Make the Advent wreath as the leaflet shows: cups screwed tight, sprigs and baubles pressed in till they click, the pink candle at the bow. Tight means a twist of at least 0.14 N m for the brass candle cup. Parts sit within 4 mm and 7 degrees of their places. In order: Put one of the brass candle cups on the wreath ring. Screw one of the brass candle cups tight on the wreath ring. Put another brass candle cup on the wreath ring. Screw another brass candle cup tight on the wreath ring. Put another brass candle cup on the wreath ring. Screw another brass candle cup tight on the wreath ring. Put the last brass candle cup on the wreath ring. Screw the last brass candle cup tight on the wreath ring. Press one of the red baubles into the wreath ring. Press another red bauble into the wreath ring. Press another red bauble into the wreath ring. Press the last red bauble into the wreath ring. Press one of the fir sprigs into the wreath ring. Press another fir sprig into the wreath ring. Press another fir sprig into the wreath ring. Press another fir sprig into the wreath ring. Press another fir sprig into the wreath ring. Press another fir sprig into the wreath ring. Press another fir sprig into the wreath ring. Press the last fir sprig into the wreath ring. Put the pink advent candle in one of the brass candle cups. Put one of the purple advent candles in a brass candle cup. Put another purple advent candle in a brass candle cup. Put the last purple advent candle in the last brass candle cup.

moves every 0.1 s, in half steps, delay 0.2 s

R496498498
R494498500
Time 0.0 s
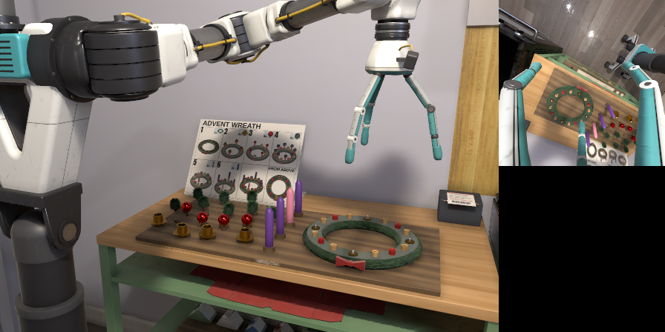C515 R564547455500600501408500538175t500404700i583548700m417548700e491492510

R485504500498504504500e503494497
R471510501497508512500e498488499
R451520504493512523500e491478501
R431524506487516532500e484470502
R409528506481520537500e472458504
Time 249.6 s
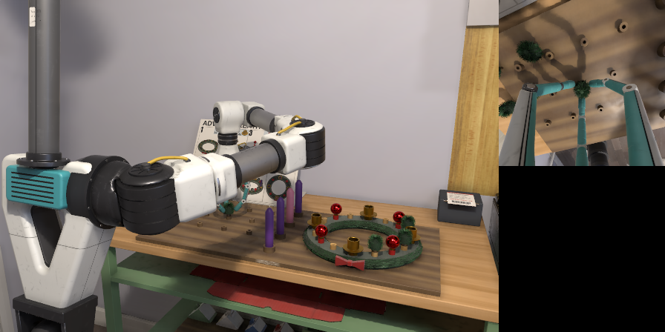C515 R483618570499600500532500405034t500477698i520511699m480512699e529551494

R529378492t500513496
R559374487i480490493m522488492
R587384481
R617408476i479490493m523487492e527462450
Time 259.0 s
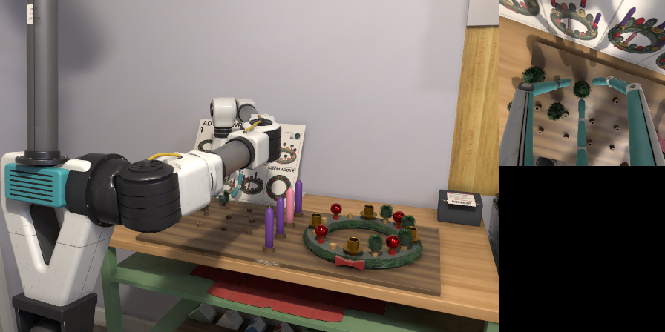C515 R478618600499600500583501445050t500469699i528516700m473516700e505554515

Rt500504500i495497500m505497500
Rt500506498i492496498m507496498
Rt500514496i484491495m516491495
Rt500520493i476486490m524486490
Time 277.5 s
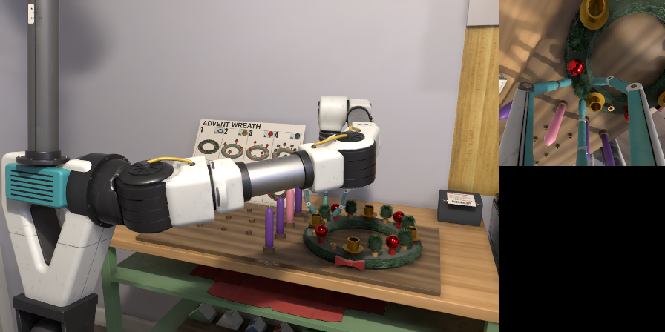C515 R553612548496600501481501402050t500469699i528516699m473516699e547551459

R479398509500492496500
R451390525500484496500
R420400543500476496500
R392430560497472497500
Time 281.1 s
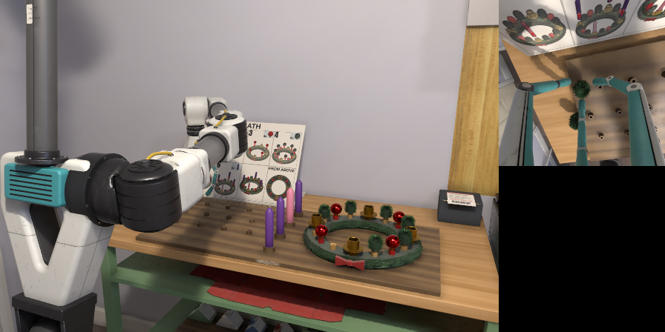C515 R454618608499600500546500411051t500468699i528516699m473516699e485552524

Rt500510500i492495500m504498500
Rt500504500i496498500m504498500
Rt500503500i497498500m504498500
Rt500504499i495497499m505497499
Rt500512497i486492496m513492496
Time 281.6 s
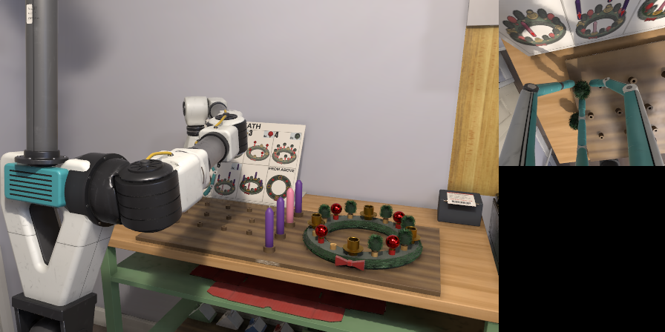C515 R454618608499600500546500411038t500476699i521512699m476514699e485552524

Rt500518494i477487491m522487492
Rt500519494i476486491m524486491
Rt500517494
Rm524485491
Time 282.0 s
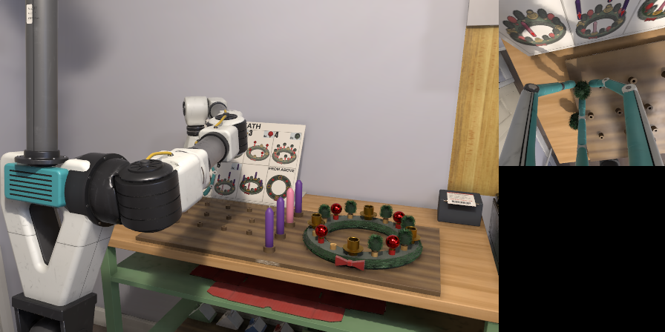C515 R454618608499600500546500411034t500479699i520511699m478513699e484552524

Rt500516495i476487491
hold
hold
R499474497498500499500
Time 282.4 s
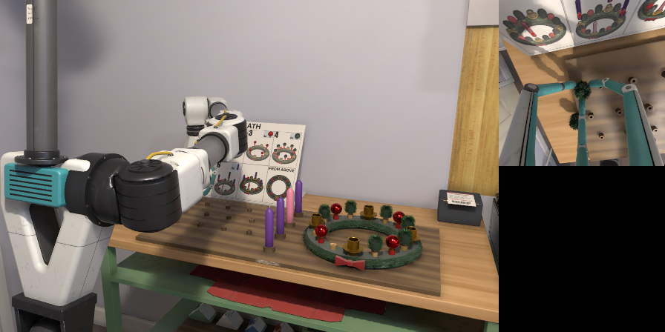C515 R454618608499600500546500411033t500479698i520511699m478513699e484552524

R504448495496500500500
R526420474494500500500
R551408447492500499500
R584410422492500499500
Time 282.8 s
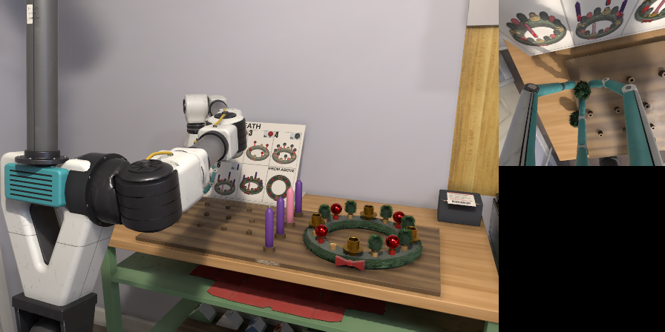C515 R455615608499600499546499411033t500479698i520511699m478513699e483550524

R600422407491500501500
R608438399
R609446395
R612452394e619476410
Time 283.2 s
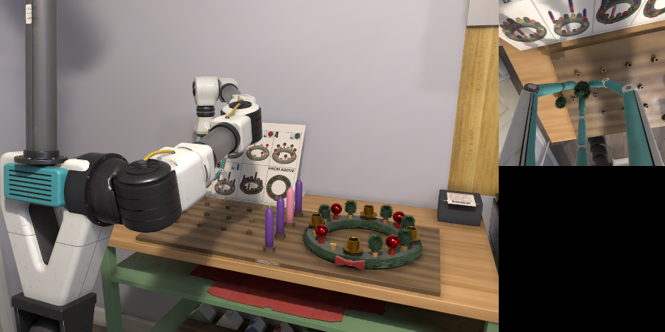C515 R466600597499600495546496411033t500479698i520511699m478513699e497543518

R614454393e610468400
R616458394i476488491m525486491e600472398
R616464394e589470392
R616470394e582476389
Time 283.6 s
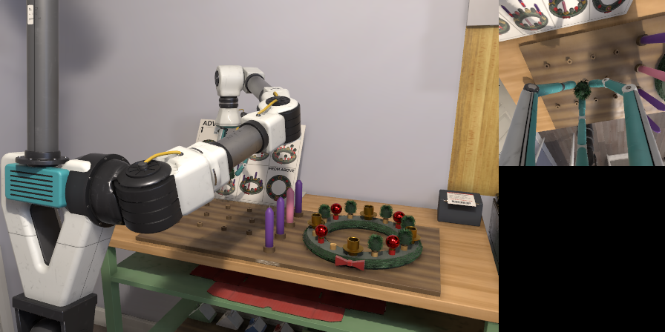C515 R486592579499600494546495411033t500479698i520511699m478513699e518538502

R618474395
R618482390
R620490391
R617500392
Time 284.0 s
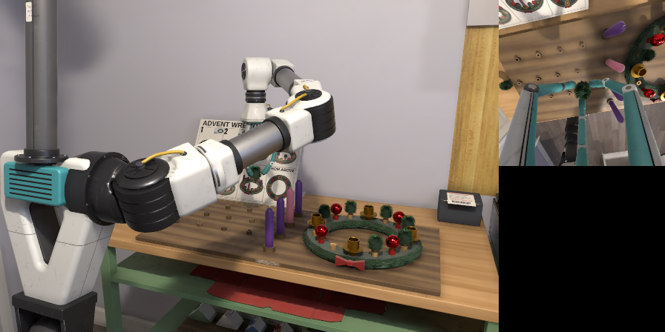C515 R507586560499600494546495411033t500480698i520512699m478514699e533533482

R612512394
R605532400
R598554408
R578576426t500515496i475488491e529542412
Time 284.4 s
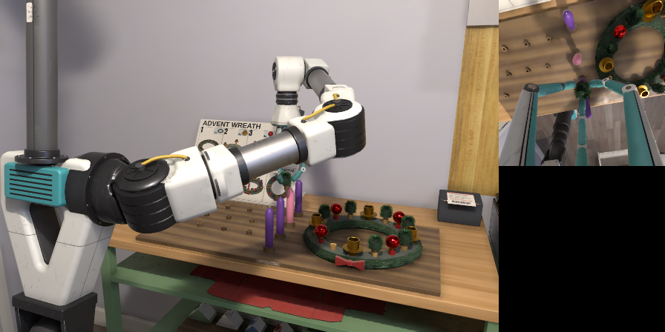C515 R527586541499600494546495411033t500480698i520512699m478513699e544537462

R558588448
R531582472
R512566487
R500538496
